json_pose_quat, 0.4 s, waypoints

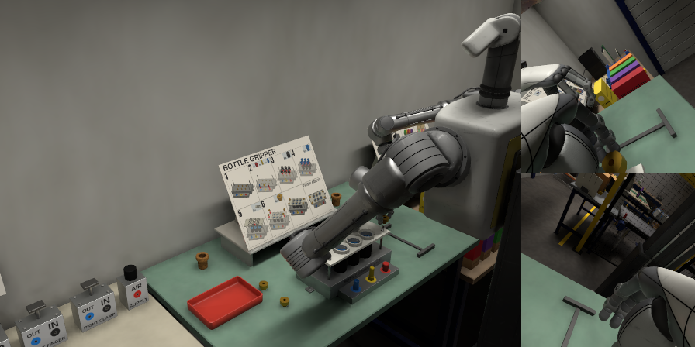R 459 -307 191, 0 0 -100, -98 18 0, 37, tips 14 24 134, 26 77 135, 6 77 136, -11 43 71. L 395 -137 179, 5 -17 -98, -16 97 -18, 22, tips 15 -27 134, 26 -66 135, 6 -65 135, -11 -46 60. Base. Camera -435 1122 1016, 69 -59 -42, -66 -75 -1
{"right": {"position": [0.459, -0.307, 0.191], "rotation": [0.001, -0.640, 0.768, 0.002], "gripper": 0.037, "thumb": [0.014, 0.024, 0.134], "index": [0.026, 0.077, 0.135], "middle": [0.006, 0.077, 0.136], "ring": [-0.011, 0.043, 0.071]}, "left": {"position": [0.395, -0.137, 0.179], "rotation": [0.019, -0.084, 0.992, -0.088], "gripper": 0.022, "thumb": [0.015, -0.027, 0.134], "index": [0.026, -0.066, 0.135], "middle": [0.006, -0.065, 0.135], "ring": [-0.011, -0.046, 0.060]}, "base": [0.000, 0.000, 0.000]}

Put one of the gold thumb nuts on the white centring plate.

{"right": {"position": [0.462, -0.307, 0.191], "rotation": [0.001, -0.641, 0.768, 0.001], "thumb": [0.015, 0.024, 0.134], "middle": [0.006, 0.078, 0.136]}, "left": {"position": [0.398, -0.137, 0.179], "rotation": [0.019, -0.085, 0.992, -0.088], "gripper": 0.007, "thumb": [0.015, -0.045, 0.129], "index": [0.024, -0.055, 0.132], "middle": [0.006, -0.060, 0.133]}, "base": [-0.003, 0.000, 0.000]}
